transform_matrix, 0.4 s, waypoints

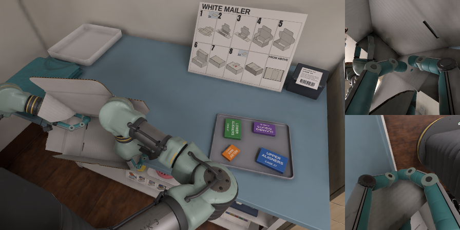R 421 -146 882, -1 -3 -100, -76 65 -1, 7, tips 0 -13 145, 9 -7 142, -3 9 142. L 466 63 955, 34 -79 -52, 55 61 -57, 17, tips 0 19 141, 0 0 136, -27 11 143. Base. Camera 169 -425 1511, 58 30 -76, 40 -91 -6
right matrix: -0.647 -0.763 -0.011 0.421 -0.762 0.647 -0.035 -0.146 0.033 -0.014 -0.999 0.882; gripper: 0.007; thumb: 0.000 -0.013 0.145; index: 0.009 -0.007 0.142; middle: -0.003 0.009 0.142
left matrix: -0.766 0.548 0.337 0.466 0.090 0.610 -0.788 0.063 -0.637 -0.573 -0.516 0.955; gripper: 0.017; thumb: 0.000 0.019 0.141; index: 0.000 0.000 0.136; middle: -0.027 0.011 0.143
base: 0.000 0.000 0.000

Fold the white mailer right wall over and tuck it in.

right matrix: -0.646 -0.763 -0.012 0.422 -0.762 0.646 -0.037 -0.147 0.036 -0.015 -0.999 0.882; gripper: 0.013; thumb: 0.000 0.008 0.132; index: -0.018 -0.011 0.123; middle: 0.013 -0.007 0.126
left matrix: -0.759 0.557 0.337 0.467 0.100 0.611 -0.785 0.061 -0.644 -0.562 -0.520 0.953; gripper: 0.000; thumb: 0.000 0.017 0.141; index: -0.001 0.000 0.136; middle: 0.007 0.004 0.133
